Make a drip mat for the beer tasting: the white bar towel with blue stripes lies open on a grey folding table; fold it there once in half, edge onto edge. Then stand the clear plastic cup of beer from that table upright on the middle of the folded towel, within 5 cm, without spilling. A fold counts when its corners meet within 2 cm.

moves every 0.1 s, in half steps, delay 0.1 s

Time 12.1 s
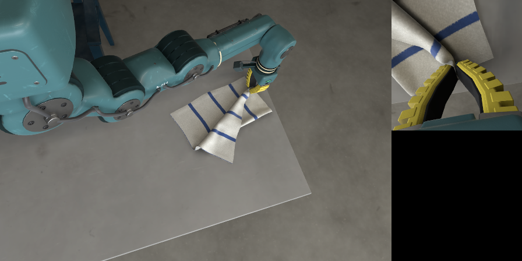C568 R570697368499600500466500594000e506616336

hold
hold
hold
hold
hold
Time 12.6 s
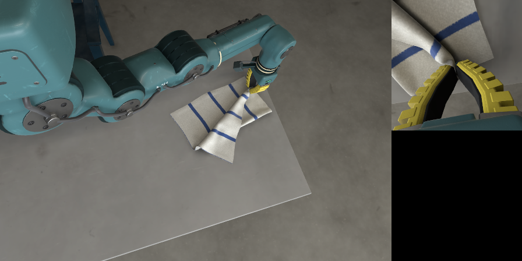C568 R570697368499600500466500594000e506617336

hold
hold
hold
hold
hold
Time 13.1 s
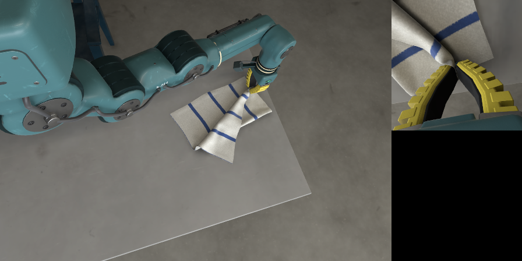C568 R570697368499600500466500594000e506617336

hold
hold
hold
hold
hold
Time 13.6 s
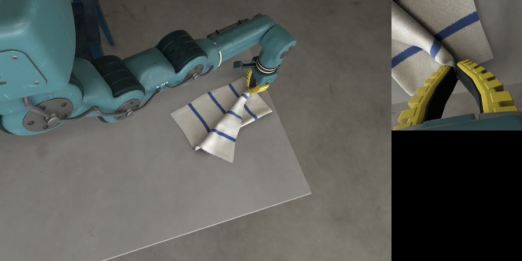C568 R570697368499600500466500594000e506616336

hold
hold
hold
hold
hold
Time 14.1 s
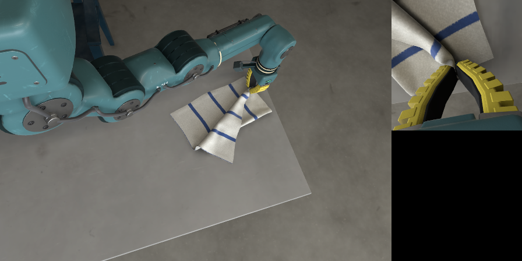C568 R570697368499600500466500594000e506617336

hold
hold
hold
hold
hold
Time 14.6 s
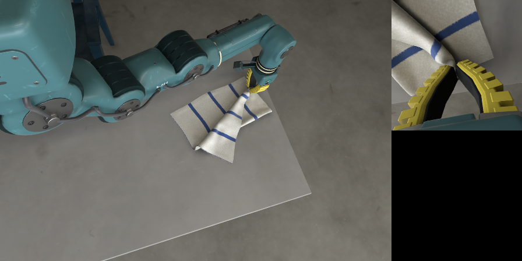C568 R570697368499600500466500594000e506616336

hold
hold
hold
hold
hold
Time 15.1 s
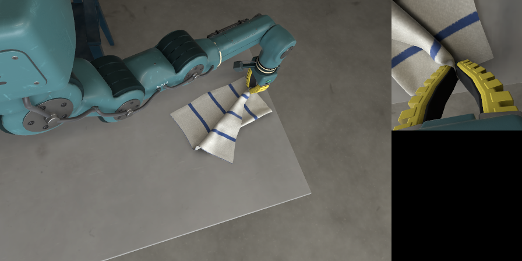C568 R570697368499600500466500594000e506617336

hold
hold
hold
hold
hold
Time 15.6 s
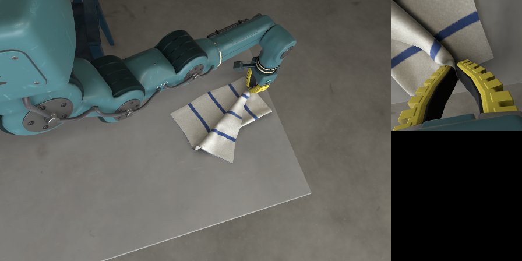C568 R570697368499600500466500594000e506617336

hold
hold
hold
hold
hold
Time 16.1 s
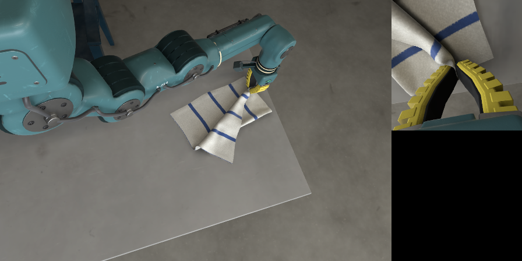C568 R570697368499600500466500594000e506617336

hold
hold
hold
hold
hold
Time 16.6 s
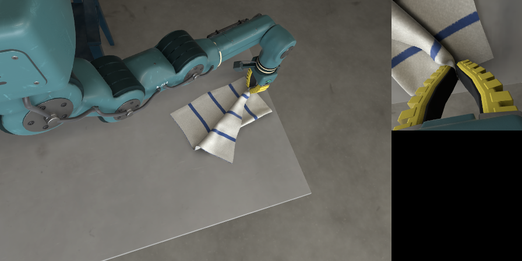C568 R570697368499600500466500594000e506616336

hold
hold
hold
R498484504500494500500
R494470513499486498500
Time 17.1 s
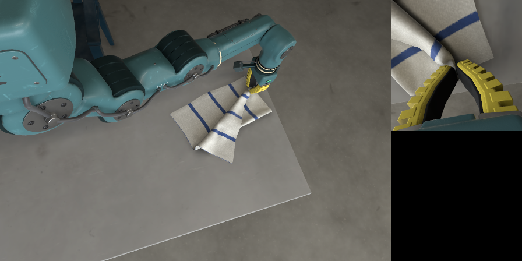C568 R570696368499600500465500594000e506617336

R488478529499480498500
R483498540500474500500
R488514529500478500500
R494526516500486500500
R498520504
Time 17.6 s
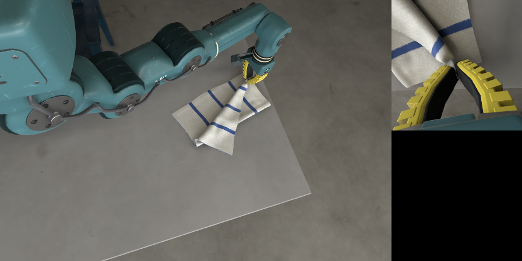C568 R567696375500600499448500585000e505615340

hold
R500500500
hold
hold
hold
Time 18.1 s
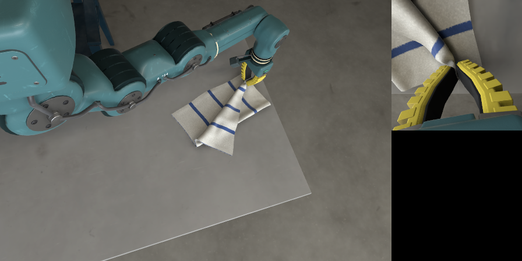C568 R567697376500600500447500585000e505615341

hold
hold
hold
hold
hold
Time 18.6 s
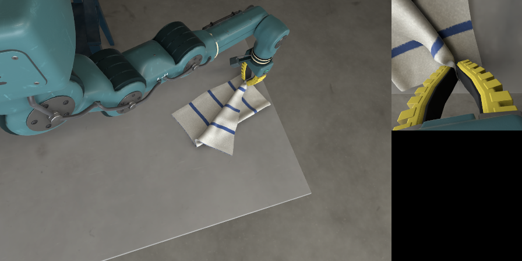C568 R567696376500600500447500585000e505615341

hold
hold
hold
hold
hold
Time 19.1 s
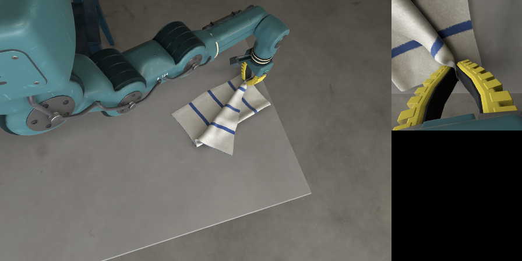C568 R567697376500600500447500585000e505615341

hold
hold
hold
hold
hold
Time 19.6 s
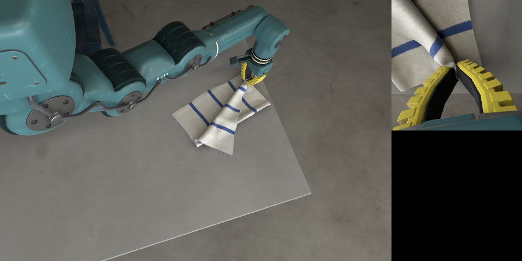C568 R567697376500600500447500585000e505615341

hold
R498490508500496500500
R497484517500494500500
R496496519500494500500
R494514513500494500500
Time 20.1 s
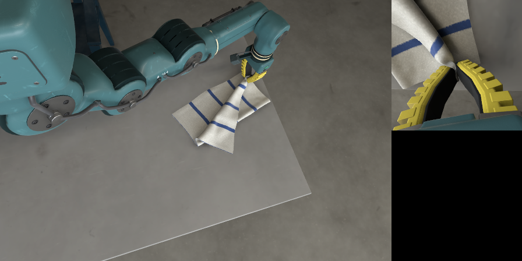C568 R566695378500600500445500583000e505614341

R497512507
hold
hold
hold
hold
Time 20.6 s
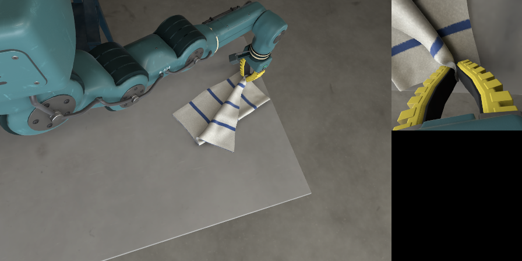C568 R566696379500600500443500582000e505614343

hold
hold
hold
hold
hold
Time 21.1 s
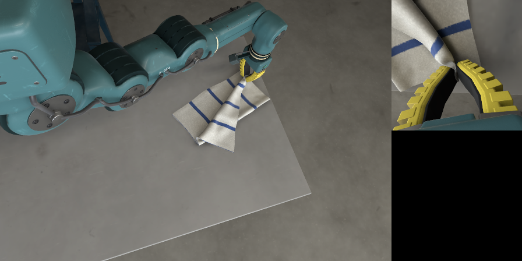C568 R566697379500600500443500582000e505614343

hold
hold
hold
hold
hold
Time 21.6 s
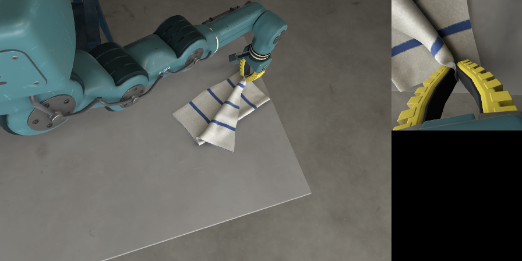C568 R566697379500600500443500582000e505614343

hold
hold
hold
hold
hold
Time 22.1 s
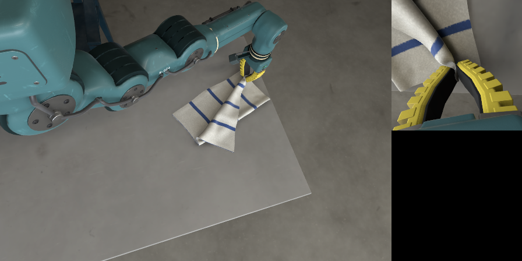C568 R566697379500600500443500582000e505614343

hold
R500500500500500500532
hold
hold
hold
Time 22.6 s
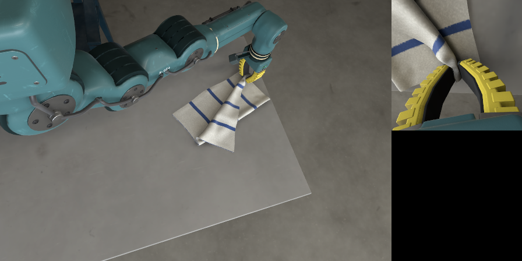C568 R566697379500600500443500582015e505614343

hold
hold
hold
R498478501e490510492
R495452503e484514487
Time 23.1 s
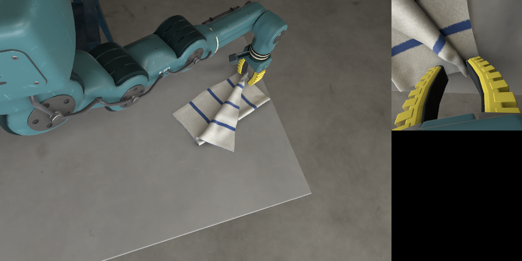C568 R566696379500600500443500582033e505614343

R490436485
R484436455
R478458421499502503500
R477486405
R477502397498502501500
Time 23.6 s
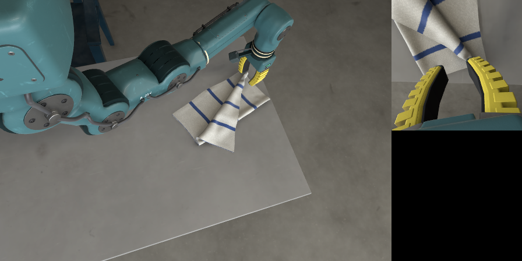C568 R562682368500600501444500583033e497621333

R479504396498504501500
R479506396
R480506395498504501500
R478512395
R478520399499504503500
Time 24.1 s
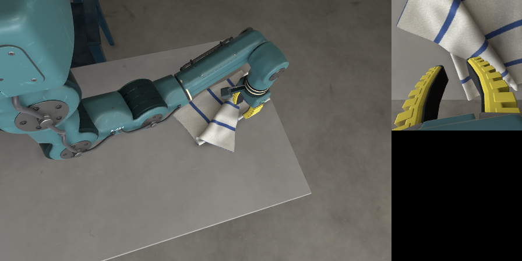C568 R556683340501600500446500584033e486631316

R479536404
R481548411
R485548431
R489542452
R495528474499502498500
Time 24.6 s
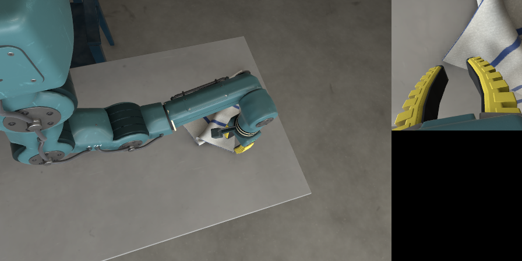C568 R551693317499600501448499585033e478637305

hold
hold
hold
R498510501
R498520501498504501500
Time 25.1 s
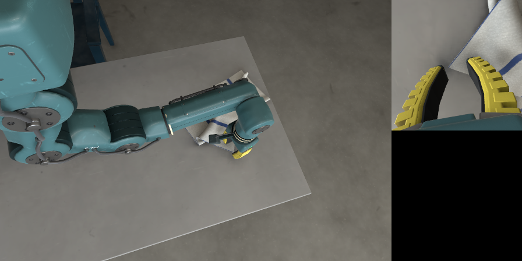C568 R550696315500600500448500586033e476638304

R500520500
R501514502
hold
hold
hold
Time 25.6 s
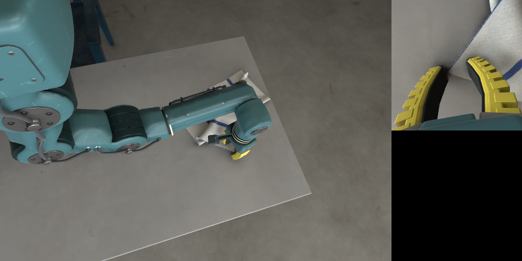C568 R550700315499600500450500587032e477638304

R500504500500500500467
R500506500
hold
hold
hold
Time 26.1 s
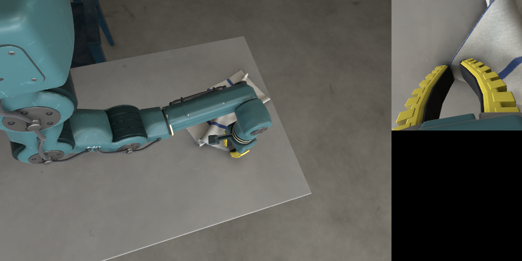C568 R550700315499600500450500587006e477638304

hold
hold
R499500498499500498534
R500488500
R500478500
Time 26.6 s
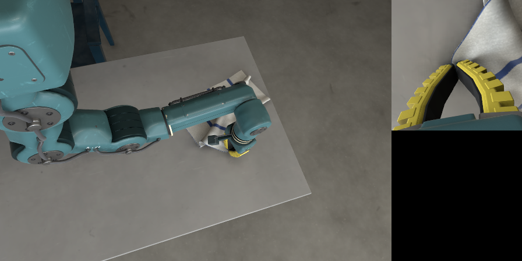C568 R550700315500600499450500587005e476639304

R500480500
hold
R500500500
hold
hold
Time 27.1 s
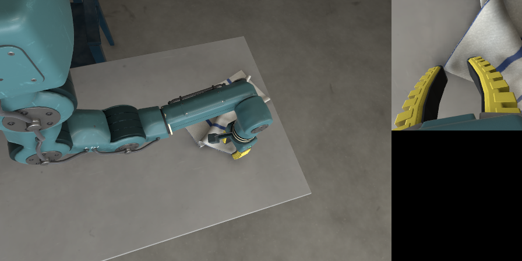C568 R550697315500600499450501587035e476638304

hold
R500510493502500499500
R500518486
R499518488
R501512497501498502500
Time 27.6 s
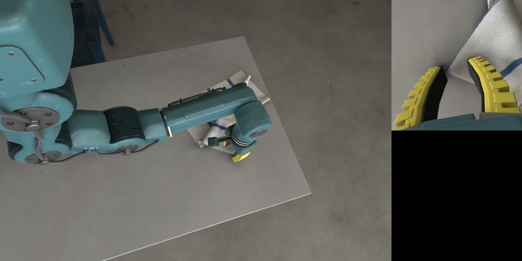C568 R550699313500600500450500587035e476638304

hold
R499506498500500500500
hold
hold
R499508498498500501465
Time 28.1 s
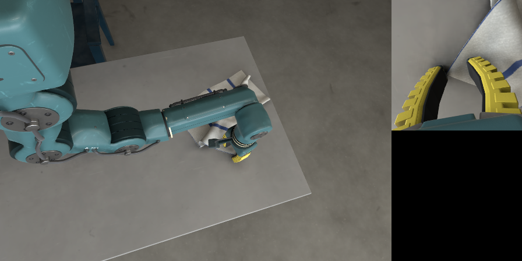C568 R551700313500600501449499586034e476639304

hold
R497510499
R497508499499500498500
hold
R499504498
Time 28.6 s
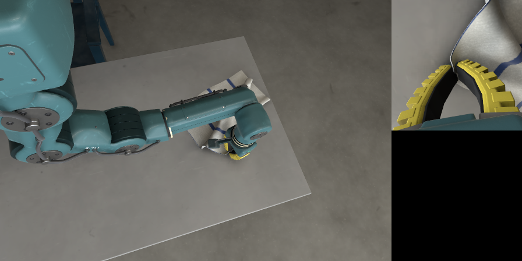C568 R550700313500600501449499586001e476639304

hold
hold
hold
hold
hold
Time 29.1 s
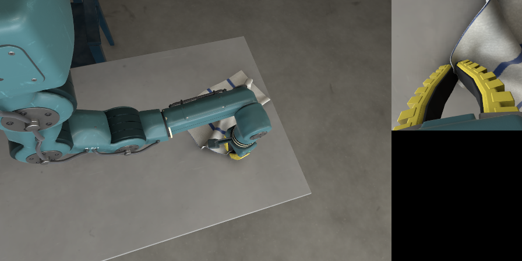C568 R551700313500600501449500586000e476639304

hold
hold
hold
hold
hold
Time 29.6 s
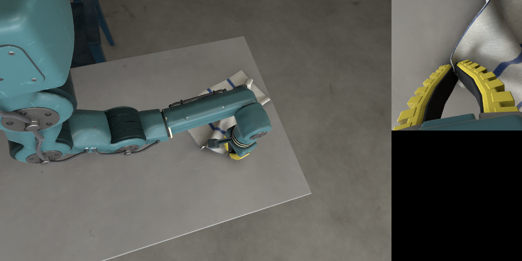C568 R551700313500600501449500586000e476639304

hold
hold
hold
hold
hold
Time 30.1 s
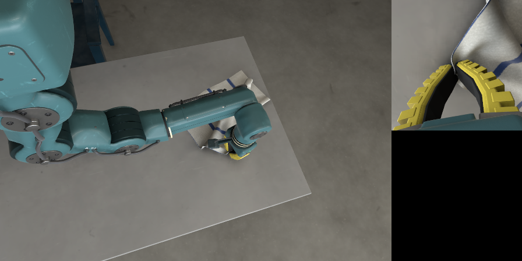C568 R551700313500600501449500586000e476639304

hold
hold
hold
hold
hold
